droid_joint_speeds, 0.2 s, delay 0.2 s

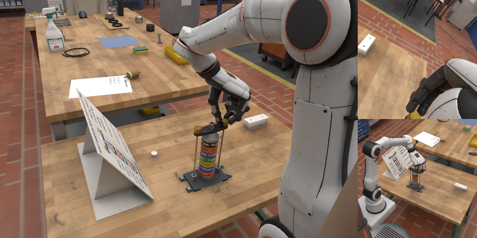R joints -3 7 109 -64 89 88, 534 -112 255, 1 1 -100, -13 -99 -1, 13, tips 21 49 176, 34 80 177, 9 87 178, -14 61 79, -31 60 72. Torso joints 505. Base. Camera -100 295 725, 78 -30 -55, -34 -94 3

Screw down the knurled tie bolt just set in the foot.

[0.05, 0.28, -0.35, -0.05, 0.60, 0.21, 1.00, -0.005, 0.002, 0.000, 0.002, 0.007, 0.003, 0.000, 0.000, 0.000, 0.000, 0.000, 0.000, 0.000, 0.000, 0.000, 0.000, 0.000, 0.000, 0.00]
